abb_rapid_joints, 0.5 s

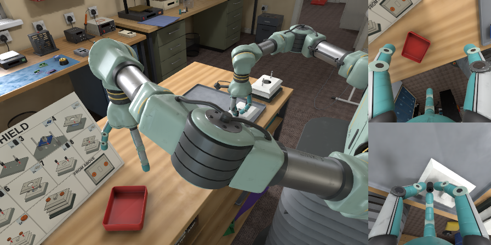R joints 96 38 -95 105 -120 106 -49, 487 -172 46, 0 0 -100, -13 -99 0, 18, tips 0 -17 146, 15 10 146, -15 8 147. L joints 121 37 -115 65 -105 118 -106, 579 329 220, 0 0 -100, 0 -100 0, 142, tips 0 82 147, 71 -41 147, -71 -41 147. Torso joints 304. Base. Camera 207 631 655, 45 -64 -62, -84 -54 -5
T_ROB_R: MoveAbsJ [95.5,37.7,-94.8,105.2,-120.0,105.9,-48.8], vmax, fine, tool0;
T_ROB_R: g_MoveTo 18.5;
T_ROB_R: Set_thumb [0.0,-16.9,146.5];
T_ROB_R: Set_index [15.5,9.5,146.4];
T_ROB_R: Set_middle [-14.6,8.0,146.8];
T_ROB_L: MoveAbsJ [121.4,36.8,-115.2,64.7,-105.4,118.0,-106.1], vmax, fine, tool0;
T_ROB_L: g_MoveTo 142.1;
T_ROB_L: Set_thumb [0.0,82.0,146.6];
T_ROB_L: Set_index [71.1,-41.0,146.5];
T_ROB_L: Set_middle [-71.1,-41.0,146.5];
Set_torso [304.0];
Set_base [0.0,0.0,0.0];

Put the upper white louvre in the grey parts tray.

T_ROB_R: MoveAbsJ [105.5,49.0,-96.6,106.6,-115.8,112.2,-62.0], vmax, fine, tool0;
T_ROB_R: g_MoveTo 100.8;
T_ROB_R: Set_thumb [0.0,-61.4,146.7];
T_ROB_R: Set_index [54.8,31.5,146.7];
T_ROB_R: Set_middle [-53.1,30.8,147.0];
Set_base [0.2,-0.2,0.0];
